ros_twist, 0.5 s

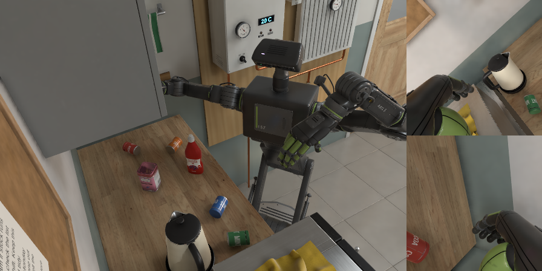R 316 -702 1112, -32 -47 -83, 94 -25 -22, 77, tips 15 1 125, 21 93 125, 4 92 125, -13 93 122, -27 92 108. L 471 201 1386, 4 -5 -100, -75 66 -7, 96, tips 15 12 123, 21 -106 124, 4 -106 125, -13 -107 122, -28 -104 102. Base. Camera 1148 335 2002, -65 -43 -62, -49 87 -9

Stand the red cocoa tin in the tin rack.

right_twist: {linear: {x: -0.032, y: 0.016, z: -0.120}, angular: {x: 0.64, y: -0.13, z: 0.09}}
right_gripper: {position: 0.077}
right_thumb: {thumb_x: 0.000, thumb_y: 0.000, thumb_z: 0.000}
right_index: {index_x: 0.000, index_y: 0.000, index_z: 0.000}
right_middle: {middle_x: 0.000, middle_y: 0.000, middle_z: 0.000}
right_ring: {ring_x: 0.000, ring_y: 0.000, ring_z: 0.000}
right_little: {little_x: 0.000, little_y: 0.000, little_z: 0.000}
left_twist: {linear: {x: 0.000, y: 0.000, z: 0.000}, angular: {x: 0.00, y: 0.00, z: 0.00}}
left_gripper: {position: 0.096}
left_thumb: {thumb_x: 0.000, thumb_y: 0.000, thumb_z: 0.000}
left_index: {index_x: 0.000, index_y: 0.000, index_z: 0.000}
left_middle: {middle_x: 0.000, middle_y: 0.000, middle_z: 0.000}
left_ring: {ring_x: 0.000, ring_y: 0.000, ring_z: 0.000}
left_little: {little_x: 0.000, little_y: 0.000, little_z: 0.000}
cmd_vel: {linear: {x: 0.000, y: 0.000}, angular: {z: 0.000}}
